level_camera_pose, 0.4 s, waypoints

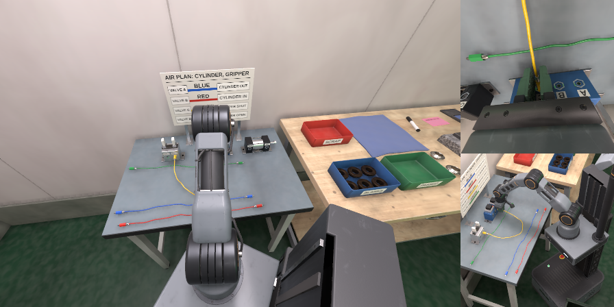R -55 672 646, -1 100 5, -99 0 -15, 13. Base. Head -65 46. Camera 722, 0 72 70, 100 0 0
R486668411499600505401500485013 B500500500 E500500

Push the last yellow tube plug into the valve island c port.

R486668412499600507401500485000
